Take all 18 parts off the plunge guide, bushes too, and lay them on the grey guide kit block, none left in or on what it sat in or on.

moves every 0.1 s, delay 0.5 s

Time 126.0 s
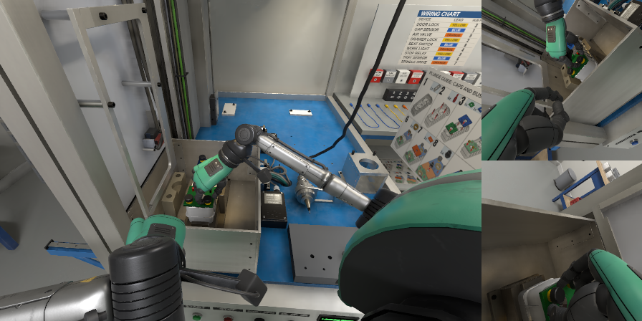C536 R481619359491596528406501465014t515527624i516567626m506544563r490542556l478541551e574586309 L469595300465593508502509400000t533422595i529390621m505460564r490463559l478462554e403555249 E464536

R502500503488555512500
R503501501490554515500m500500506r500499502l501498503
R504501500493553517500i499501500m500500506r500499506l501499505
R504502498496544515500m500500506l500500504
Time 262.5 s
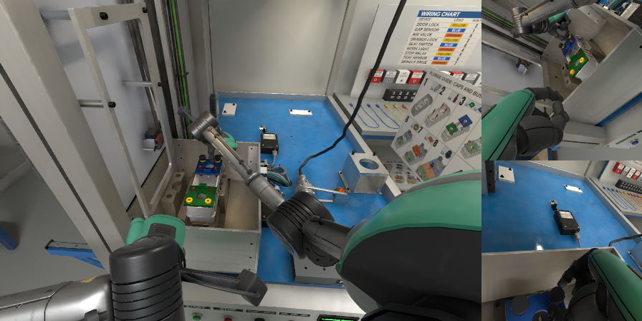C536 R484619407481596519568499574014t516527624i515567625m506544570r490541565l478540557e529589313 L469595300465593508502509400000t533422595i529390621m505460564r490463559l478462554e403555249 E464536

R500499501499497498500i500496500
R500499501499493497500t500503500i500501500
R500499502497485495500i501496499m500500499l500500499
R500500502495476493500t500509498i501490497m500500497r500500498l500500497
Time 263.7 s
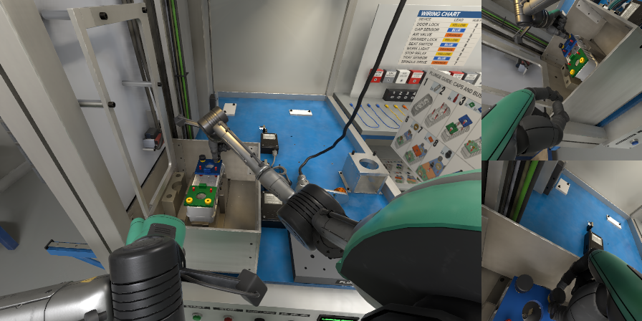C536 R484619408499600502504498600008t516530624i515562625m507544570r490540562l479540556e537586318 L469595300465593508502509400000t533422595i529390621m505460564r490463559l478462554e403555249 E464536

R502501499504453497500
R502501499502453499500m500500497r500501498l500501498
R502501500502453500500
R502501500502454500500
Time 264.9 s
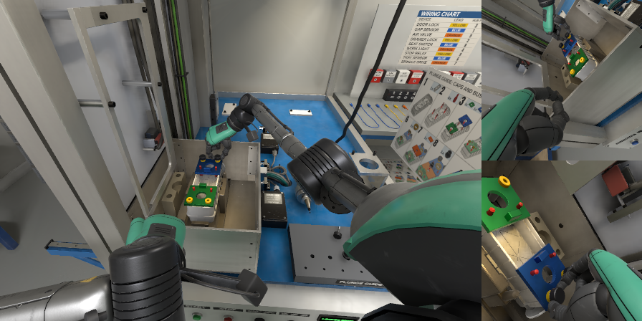C536 R485619408493597523403498477008t517531624i515563625m507545562r490543556l478542551e537567328 L469595300465593508502509400000t533422595i529390621m505460564r490463559l478462554e403555249 E464536

R498499500500521500500t501500500i500501500
R499499500500532500500t501499500i500502500
R498499499500542500500t501499500i500502500e521531483
R498500499499549500500
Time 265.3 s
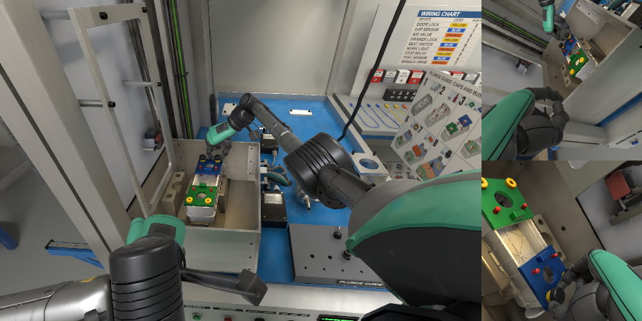C536 R484619408494597523402499478009t516530624i515563625m507545562r490543556l478542551e538568328 L469595300465593508502509400000t533422595i529390621m505460564r490463559l478462554e403555249 E464536

R498500501498553502500i500501500e499519487
R499499502497554503500
R500499502495553507500i500501500m500500501r500500501l500500501
R501500502494553511500t499499500m500499505r500500503
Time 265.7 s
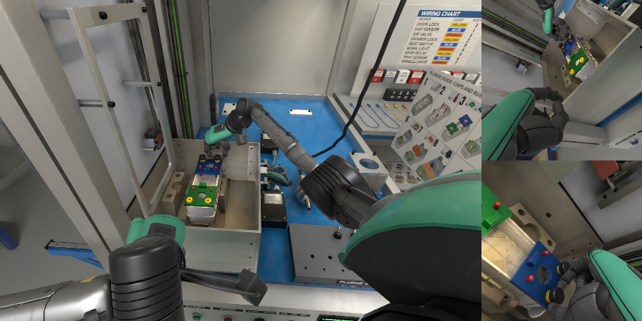C536 R484619408505597523403500523012t516528624i515565625m507545562r490543556l478542551e546579322 L469595300465593508502509400000t533422595i529390621m505460564r490463559l478462554e403555249 E464536

R503500501495553514500i500501500m500499506r500499503l501498505
R503500500497553515500t499499500m499500506r500498507l500499503
R503501499500552516500t499499500m499500504l501497504
R503501498503551515500m500501504r500499505l501498503
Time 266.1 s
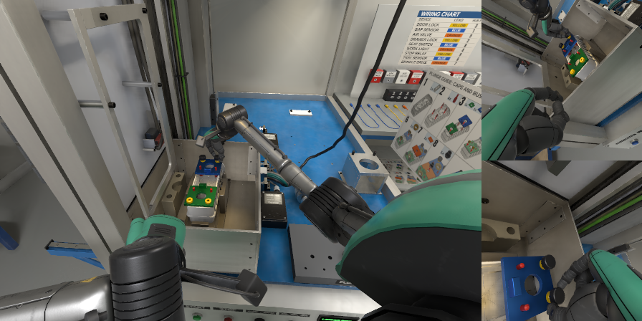C536 R484619408511599508456498590013t517528624i515566625m507545563r490542557l478542552e543586318 L469596300465593508502509400000t533422595i529390621m505460564r490463559l478462554e403555249 E464536

R502502497505543513500m500500502l501499503
R501502496506533509500m500500502r500500502
R501502497503519505500m500500502
Rl500500501
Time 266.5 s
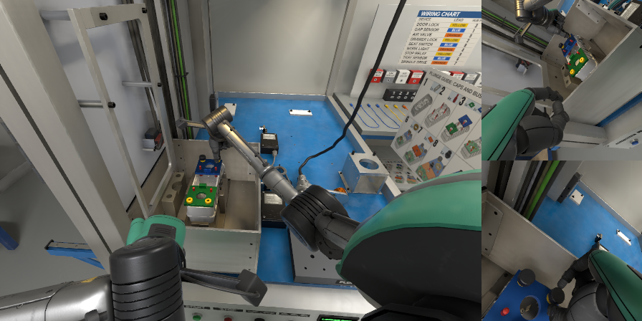C536 R484619408492600504524498597014t516527624i515568625m506544570r490540563l478540556e534588315 L469596300465593508502509400000t533422595i529390621m505460564r490463559l478462554e403555249 E464536

Rm500500502
R500500500500500499500
hold
Rt500501500i500498500
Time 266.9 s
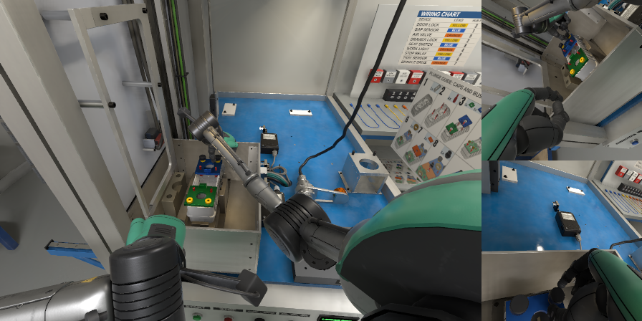C536 R485619407482597519567498574014t515527624i515568625m506544572r490540566l479539558e527590312 L469596300465593508502509400000t533422595i529390621m505460564r490463559l478462554e403555249 E464536

R499500500500499500500t500504500i500495500
R499499500500498500500i500495500
R500499501499496499500t499504500i500495500
R500500501499494498500t499500500i500498499
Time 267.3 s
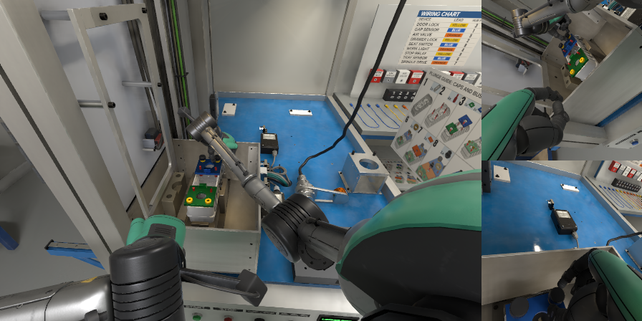C536 R485619408482597519568498573014t515526624i515568625m506544574r490540566l479538559e527589313 L469596300465593508502509400000t533422595i529390621m505460564r490463559l478462554e403555249 E464536

R500500501497486495500t500506499i501493498m500500499r500500499l500501500
R499500501495476492500t501512496i502488496m500500497r500500497l501501498
R498499502495466489500t501516495i502484495
R498499502496459487500m500500497r500500497l501501497
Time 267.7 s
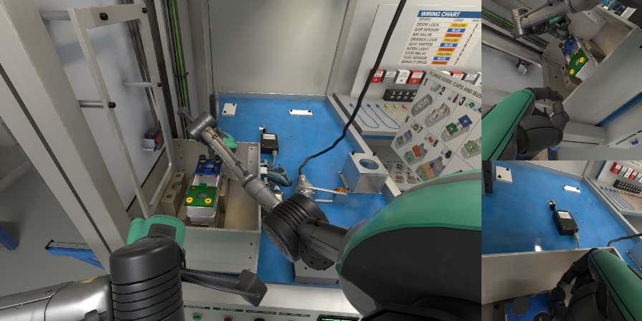C536 R484619408482597518566498575010t515529624i515564626m506544574r490540566l479538559e527589313 L469596300465593508502509400000t533422595i529390621m505460564r490463559l478462554e403555249 E464536

R498499502498457486500i503484495m500500497r500500497e521495509
R497500501500456487500m500500497r500500497l500500498
R498500500502455488500m500500497r500500497l500500498
R498500499504454489500
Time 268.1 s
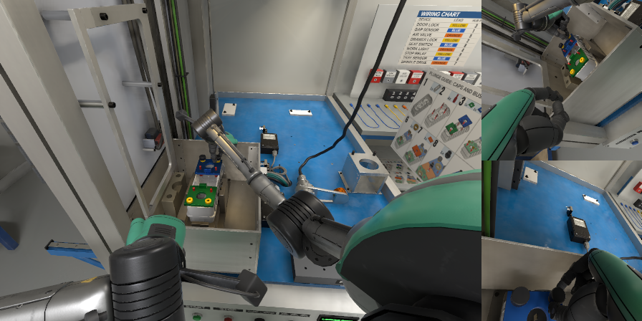C536 R484619408490599506537498593008t516530624i515563625m507544572r490540564l479539558e531589315 L469596300465593508502509400000t533422595i529390621m505460564r490463559l478462554e403555249 E464536

R499500498505454491500t501516495i502486495m500500497r500501497l500501498
R500500498504454494500
R501501499503454497500m500500497r500501498l500501498
R501500499503453499500
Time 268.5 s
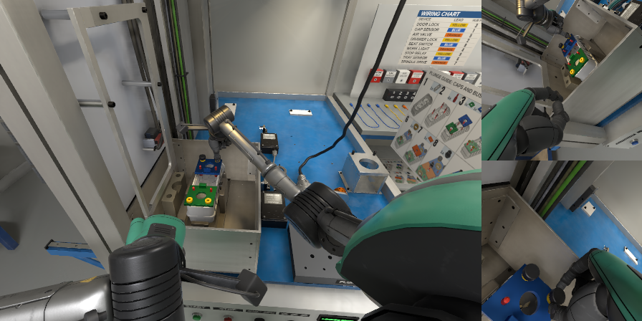C536 R484619408508600504471498596008t516530624i516562625m507544568r490540560l479540555e539586318 L469595300465593508502509400000t533422595i529390621m505460564r490463559l478462554e403555249 E464536

R502500499502453500500t501515496m500501498r500501498l500501498
R502500500502454500500
R502500500502460500500
R501500500501469501500
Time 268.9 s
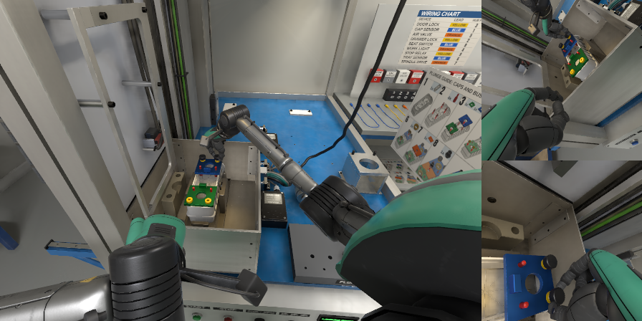C536 R484619408511598518416499555008t516530624i516562625m507544565r490541558l478541552e546583320 L469595300465593508502509400000t533422595i529390621m505460564r490463559l478462554e403555249 E464536

R500500499500482500500
R500500498500493500500
hold
hold
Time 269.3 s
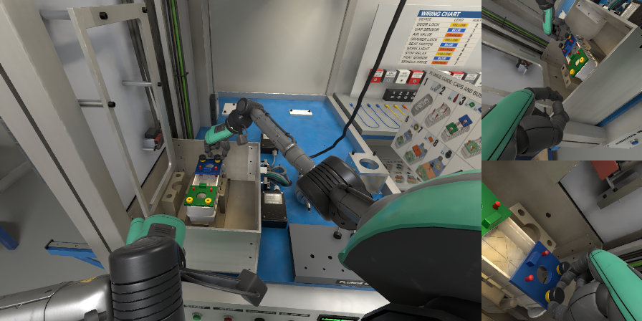C536 R484619408497597524400499492008t517531624i516563625m507545563r490542556l478542551e541573326 L469595300465593508502509400000t533422595i529390621m505460564r490463559l478462554e403555249 E464536

R499499499499504499500t500512496i502488496r500501500
R498498499499510499500t500505499i500495499
R498498499499521500500t501500500i500501500r500499500
R499498499499532500500t501499500i500502500r500499500
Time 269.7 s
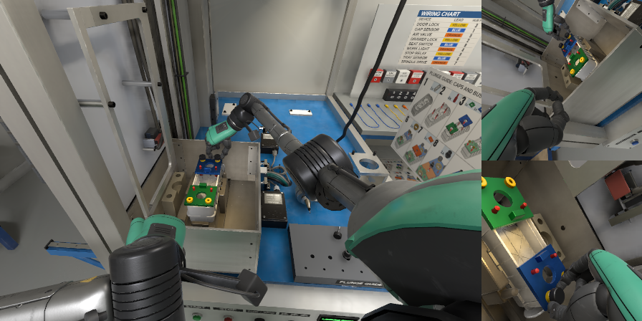C537 R484619408492597524403498476009t516530624i516562625m507545563r490542556l478542551e536567328 L469595300465593508502509400000t533422595i529390621m505460564r490463559l478462554e403555249 E464536

R499499500498542500500t501499500i500503500
R498499500498549501500t501498500i500502500
R498500501498552502500
R499500502497554503500t500499500i500501500m500499502r500500501l500499501
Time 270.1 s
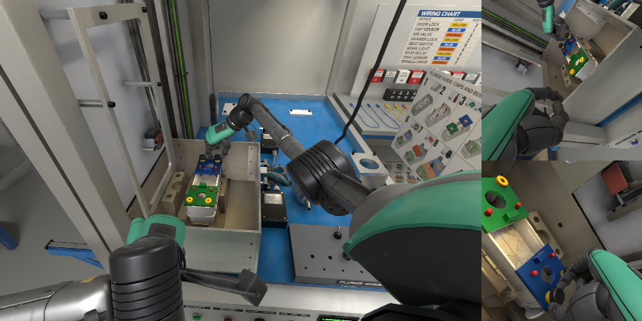C537 R484619408497597523400499492011t515528625i516563625m507545563r490542556l478542551e541573326 L469595300465593508502509400000t533422595i529390621m505460564r490463559l478462554e403555249 E464536

R500500502495554506500t499499500m500499505r500499504l501497503
R501499502495553510500i499501500m500500506r499501505l500499504
R502500501496553513500i499501500m500500506r500499506l500499503
R503500500498553514500t499500500m500500502r500499504l500499505
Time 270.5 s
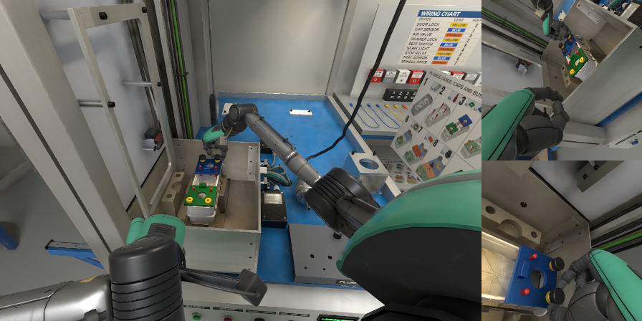C536 R484619408511598517418499558014t517527624i516566625m507545563r490542556l478542551e547583320 L469595300465593508502509400000t533422595i529390621m505460564r490463559l478462554e403555249 E464536

R504501499500552515500m499500502r500498504l501499504
R503500498503551516500m499500502r500500502l501500504
R502501497505543514500r500500502
R501502497506533510500m500500502
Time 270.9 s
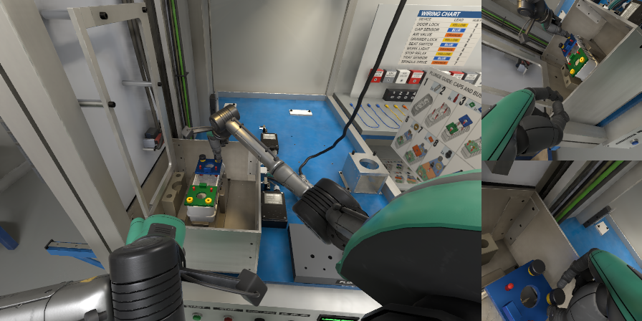C536 R484619408503600503485497599015t516526624i515567625m507544570r490541561l478540554e540586318 L469595300465593508502509400000t533422595i529390621m505460564r490463559l478462554e403555249 E464536

R501502498504519505500m500500502
hold
hold
Rm500500501
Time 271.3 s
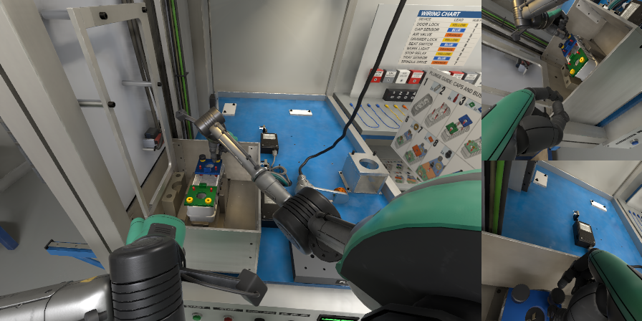C536 R484618408484598513554498584015t515526624i515568625m506544572r490540565l479539559e531589314 L469595300465593508502509400000t533422595i529390621m505460564r490463559l478462554e403555249 E464536

Rt500503500i500498500
R500499499499499499500t500505500i500495500
R500499500498498499500t500505500
R500499501498496499500t500505500i500495500
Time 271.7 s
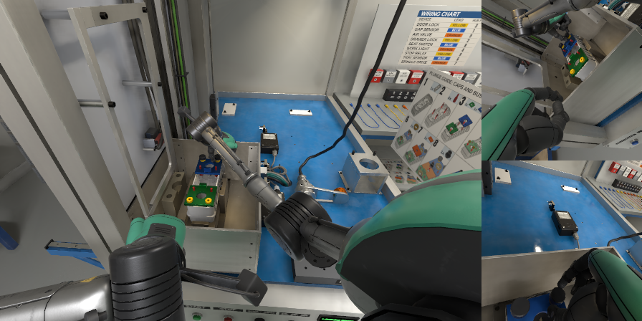C536 R484619408482596520568498574015t515526624i515568625m506544574r490540566l479539560e528589313 L469595300465593508502509400000t533422595i529390621m505460564r490463559l478462554e403555249 E464536

R500500501498494498500t500502499i500497499
R500500501497486495500t500508497i501492497m500500498r500501499l500500499
R500500502496476492500t501514495i502486495m500500497r500500497l500500497
R499500502495466489500t501516495i503485495m500500497
R498499502495460487500m500500497r500500497l501500497
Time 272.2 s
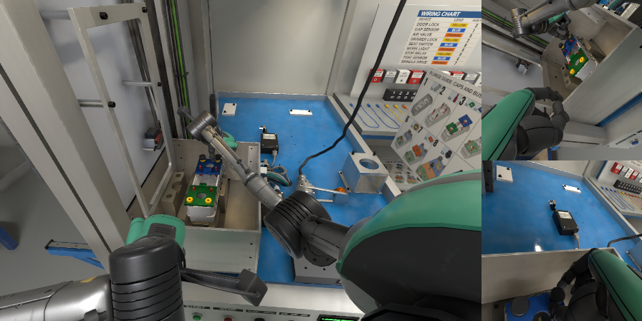C536 R484619408483597517565499576010t515530625i515565626m506544574r490540566l479539560e528588314 L469595300465593508502509400000t533422595i529390621m505460564r490463559l478462554e403555249 E464536

R498499502498457487500i502486496m500500497r500500497l501501498
R497500501500455487500m500500497r500500497l501501498
R498500499502455488500m500500497r500500497l500500498
R498500499504455490500
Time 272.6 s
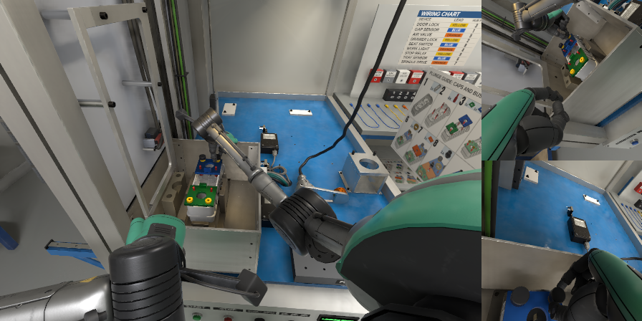C536 R485619408490599506536498593008t516531624i515563625m506544572r490540563l479539557e532588316 L469595300465593508502509400000t533422595i529390621m505460564r490463559l478462554e403555249 E464536

R499501498505454492500m500500497r500501497l500500498
R500501498504454495500
R501501498503454497500m500500497l500501498
R501501499502453499500
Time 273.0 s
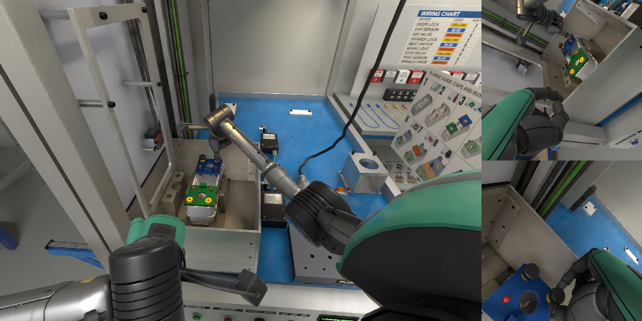C536 R484619408509600504471499596008t516531624i515563625m506544568r490540560l479540554e539586318 L469595300465593508502509400000t533422595i529390621m505460564r490463559l478462554e403555249 E464536

R502500499502453500500m500501498r499501499l500501499
R502500499502454501500
R501501499501460501500
R501500499501469501500r500502499
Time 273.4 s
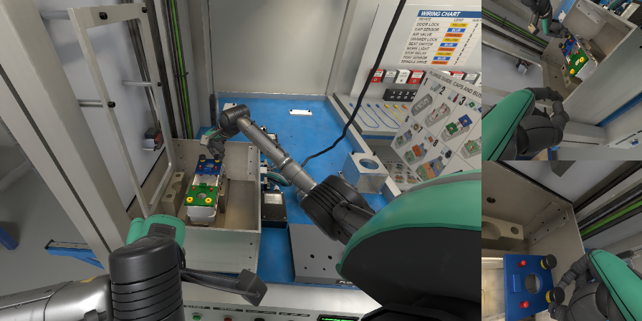C536 R484619408511598517417500555008t516531624i515563625m506544565r491541557l479540552e546583320 L469595300465593508502509400000t533422595i529390621m505460564r490463559l478462554e403555249 E464536

R500500499501481500500
hold
R500500499
hold
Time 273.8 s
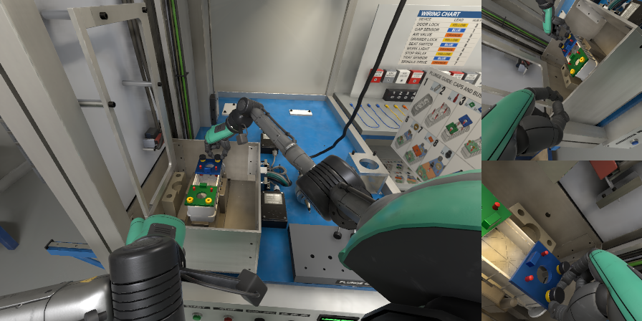C536 R484619408497597523400499492008t516531624i515563625m506545563r490542556l478541551e540573326 L469595300465593508502509400000t533422595i529390621m505460564r490463559l478462554e403555249 E464536

Rt500512497i502488497
R499499499499504500500t500504499i501495499
R498498499499509500500t500499500i500501500
R498498499499519500500
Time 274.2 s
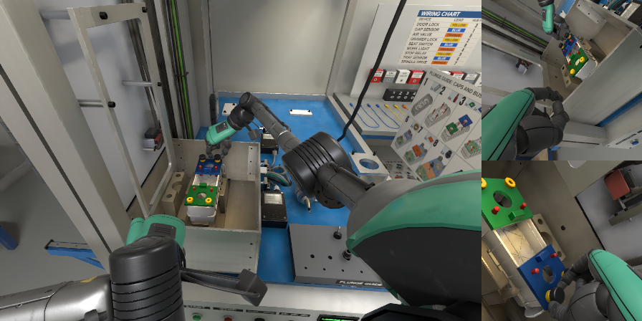C536 R484619408493597523403499476008t516531624i515563625m506545563r490543556l478541551e536566328 L469595300465593508502509400000t533422595i529390621m505460564r490463559l478462554e403555249 E464536

R499499499499531500500t501499500i500502500
R499499500499542500500t501499500i500503500
R498499500498548500500
R498499500497552501500m500500501
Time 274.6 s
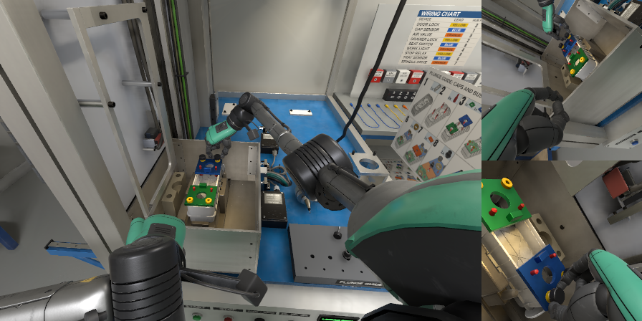C536 R484619408495597522402499482010t515529624i515564625m506545563r490543556l478541551e538569327 L469595300465593508502509400000t533422595i529390621m505460564r490463559l478462554e403555249 E464536

R498500502497554503500t500499500m500499505r500499502l501498503
R499500502496554506500m500498507r500498506l500498505
R501499502495553509500m500499507r500498504
R502499502496553512500t499499500m500501504r500499506
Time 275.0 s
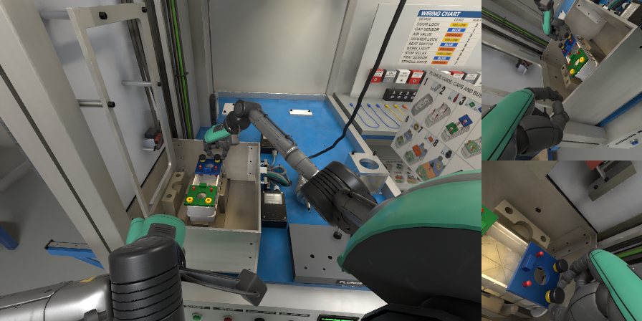C536 R484619408508598519408500539013t516528624i515567625m506545563r490543556l478541551e547581322 L469595300465593508502509400000t533422595i529390621m505460564r490463559l478462554e403555249 E464536

R503499501498553514500m500501503r500499505l501500502
R503500499500552515500m500500502
R503500498503551516500m500500502l501500502
R502501497505544513500m500500502r500500501l500500502
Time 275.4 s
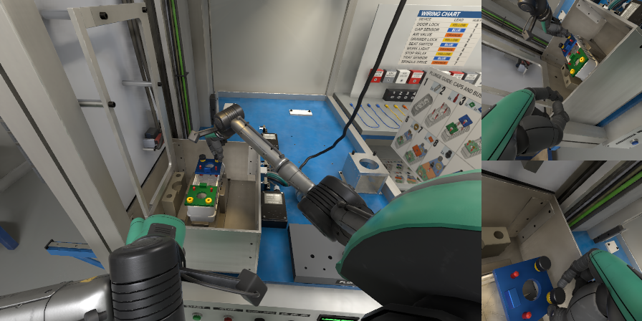C536 R484619408508600505464498593013t516527624i515567625m506543570r490541560l478539555e542585319 L469595300465593508502509400000t533422595i529390621m505460564r490463559l478462554e403555249 E464536

R501501497506534510500
R501501498504520505500
R500501499501508501500
hold
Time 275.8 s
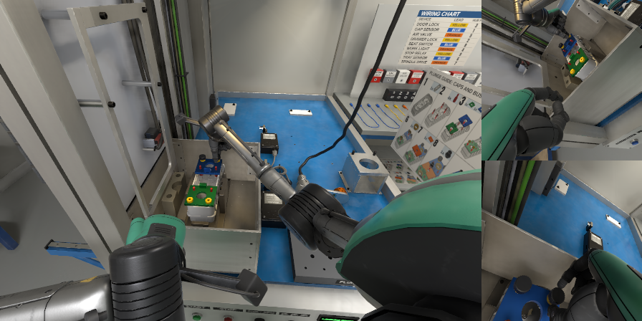C536 R485618408487599507540498592014t515526624i515567625m507544573r490540565l479539558e533588316 L469595300465593508502509400000t533422595i529390621m505460564r490463559l478462554e403555249 E464536

hold
R501500500500499500500t500501500i500498500
R500500500500498500500t500505500i500495500
R500499500499496499500
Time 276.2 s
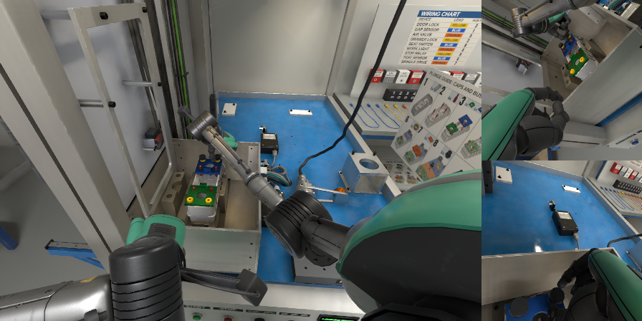C536 R485619408482597519568498573014t515526624i515567625m507544574r490540566l478539559e528589314 L469595300465593508502509400000t533422595i529390621m505460564r490463559l478462554e403555249 E464536

R500499500498493498500t500504500i500495500
R500499501496484496500t500502499i500496499
R499500502495475492500t500508498i501490497m500500498r500500498l500500499e514496507
R499500502495466489500t501514496i503485495m500500497r500500497l501500497
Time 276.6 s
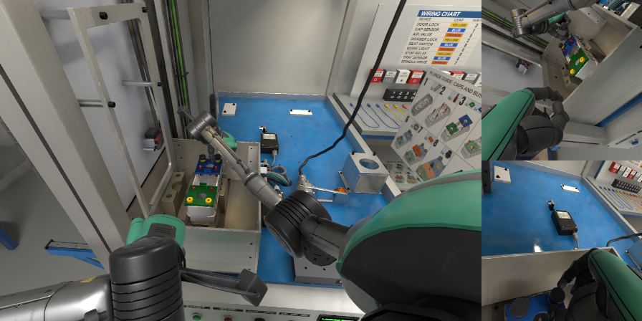C536 R485619408482597519567498574012t515528624i515565626m507544574r490540566l478539559e528589314 L469595300465593508502509400000t533422595i529390621m505460564r490463559l478462554e403555249 E464536

R498499502496459487500t501515496i503485495m500500497
R497500501498456486500t500516495i502484495m500500497r500500497l501501497
R497500500500455487500m500500497r500500497
R498500500503455488500i502485495m500500497l500500498
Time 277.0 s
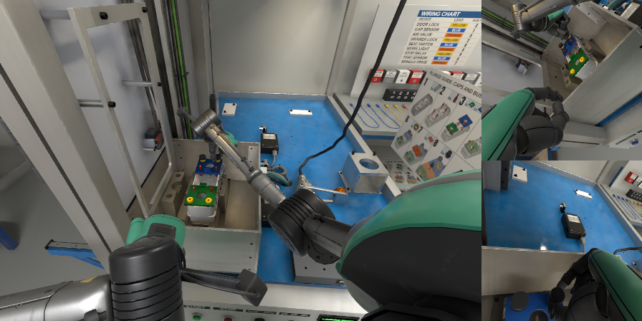C536 R485619408486599509548498588009t515529624i515563626m507544574r490540565l478539559e532588315 L469595300465593508502509400000t533422595i529390621m505460564r490463559l478462554e403555249 E464536

R499500499505455490500m500500497r500500497l500500498
R499500498505454492500
R500500498504453495500m500500497r500501497l500501498
R501500499503453497500
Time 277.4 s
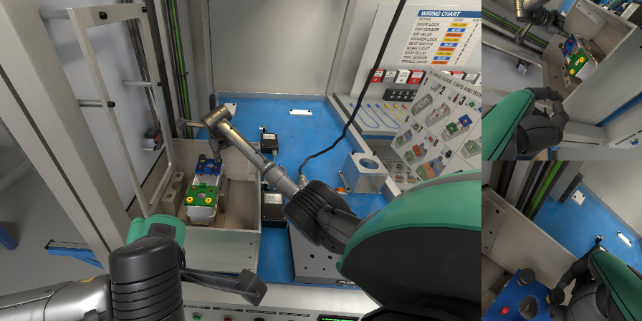C536 R484619408504600502486499599008t515530624i515563625m507544570r490540561l479540555e539585318 L469595300465593508502509400000t533422595i529390621m505460564r490463559l478462554e403555249 E464536

R502500499503454499500i503484495m500500497l500501498
R502500499503453500500r499501499
R502500500502454500500
R502500500501461501500
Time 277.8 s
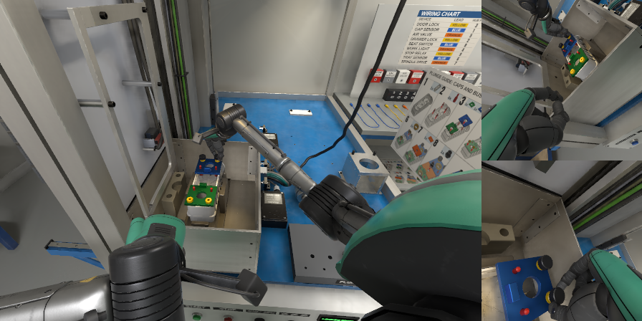C536 R484619408512598515426499567008t515531624i515563625m507544566r490540558l479540553e547583320 L469595300465593508502509400000t533422595i529390621m505460564r490463559l478462554e403555249 E464536

R501500499501470501500m500501499r500501499l500501500
R501500499501483500500
R500500499500494500500
hold
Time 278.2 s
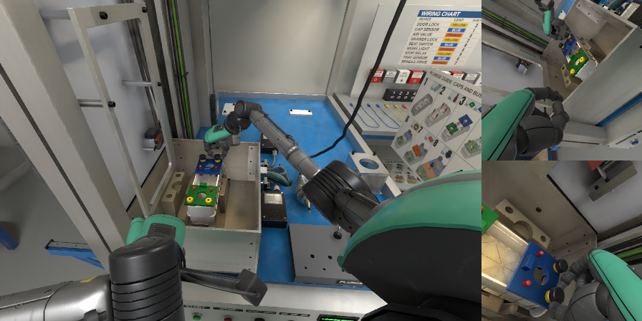C536 R484619409500597523400499504008t516531624i516563626m507544564r490542557l478541551e543575325 L469595300465593508502509400000t533422595i529390621m505460564r490463559l478462554e403555249 E464536

hold
R499499499500504499500t500511497i501488496r500501500
R498498499499510499500t500504499i500496499r500501500
R498498499499521500500t501500500i500501500r500499500
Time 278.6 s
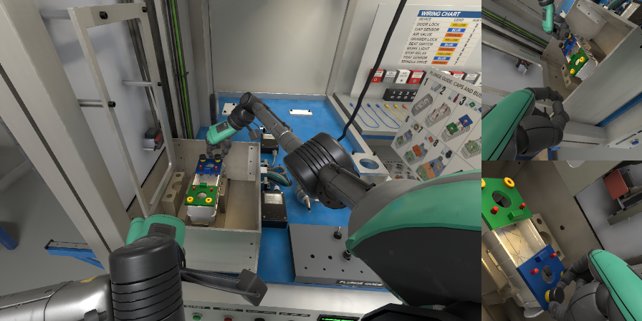C537 R484619408492597523403498476008t516531624i516563626m507545563r490542556l478542551e536566328 L469595300465593508502509400000t533422595i529390621m505460564r490463559l478462554e403555249 E464536

R499498499499532500500t501500500i500502500r500499500
R499499499499542500500t501499500i500502500
R498500500498549501500t501498500i500502500e511526484
R498500501497552502500i500502500
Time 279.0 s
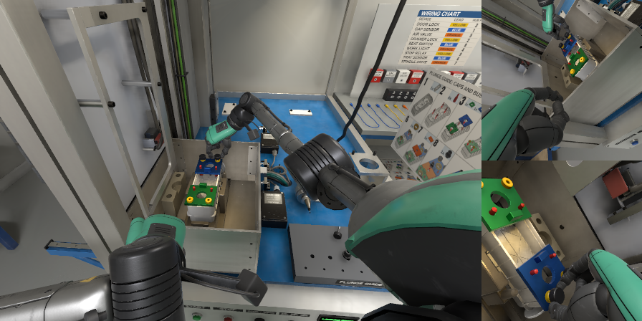C537 R484619408495597523402499482009t515529624i516562625m507545563r490543556l478542551e538569327 L469595300465593508502509400000t533422595i529390621m505460564r490463559l478462554e403555249 E464536

R499499502497554503500i500502500m500500501
R500500502495554506500m500499505r500498503l500500503
R501500502494553510500m500499506r500499506l501498505
R502500501495553512500m499500506r500499505l501497506
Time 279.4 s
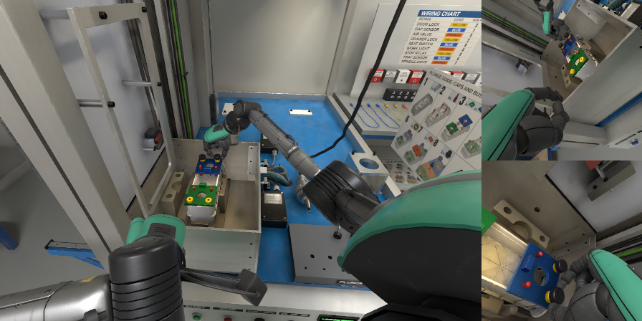C536 R484619408508598520409499540013t515528624i516566626m507545563r490542556l478542551e547581321 L469595300465593508502509400000t533422595i529390621m505460564r490463559l478462554e403555249 E464536

R503500500497553514500t499499500m499499506l500499503
R503500499500552516500i499500500r500500502l500500502
R503501498503550516500m500499503r500500502l500500502
R502502497505543513500m500500502r500500502l501499502
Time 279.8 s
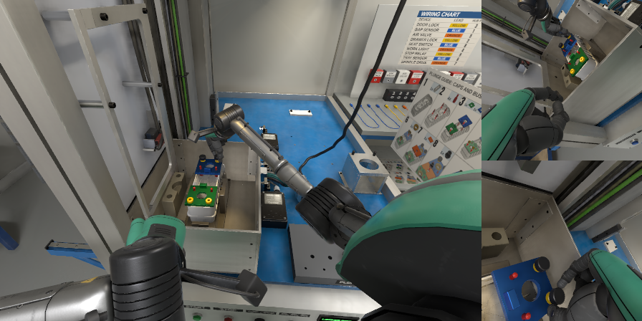C536 R484619408507600505465498594014t516527624i516568626m507544567r490540559l478541554e541586318 L469596300465593508503509400000t533422595i529390621m505460564r490463559l478462554e403555249 E464536

R501502496505533509500r500500502
R501501497503519504500r500500502
R500500499501507501500l500500501
hold
